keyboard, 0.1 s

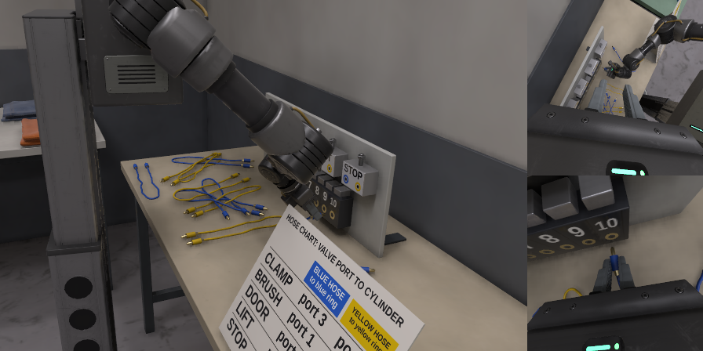R 162 615 1257, 56 79 25, 42 0 -91, 13. L 38 36 1350, 32 86 -39, -77 0 -63, 30. Base. Camera 687, 1 37 93, 100 -3 0

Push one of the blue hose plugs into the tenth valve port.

R> f1 x13
